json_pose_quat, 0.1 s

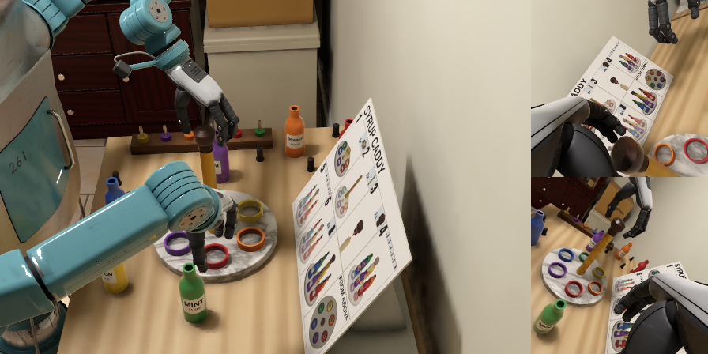R 509 -145 247, 0 0 -100, 11 99 0, 59, tips 15 10 124, 21 84 125, 4 84 125. L 419 118 261, 0 -1 -100, -97 23 0, 62, tips 15 -8 125, 24 -85 125, 7 -85 125. Base. Camera 789 -874 1026, -20 74 -64, 97 23 -4
{"right": {"position": [0.509, -0.145, 0.247], "rotation": [0.000, -0.057, -0.998, -0.001], "gripper": 0.059, "thumb": [0.015, 0.010, 0.124], "index": [0.021, 0.084, 0.125], "middle": [0.004, 0.084, 0.125]}, "left": {"position": [0.419, 0.118, 0.261], "rotation": [0.003, 0.621, -0.784, 0.001], "gripper": 0.062, "thumb": [0.015, -0.008, 0.125], "index": [0.024, -0.085, 0.125], "middle": [0.007, -0.085, 0.125]}, "base": [0.000, 0.000, 0.000]}

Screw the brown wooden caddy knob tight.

{"right": {"position": [0.510, -0.146, 0.247], "gripper": 0.060}, "left": {"position": [0.420, 0.117, 0.261], "rotation": [0.003, 0.773, -0.634, 0.002], "index": [0.024, -0.086, 0.125]}}
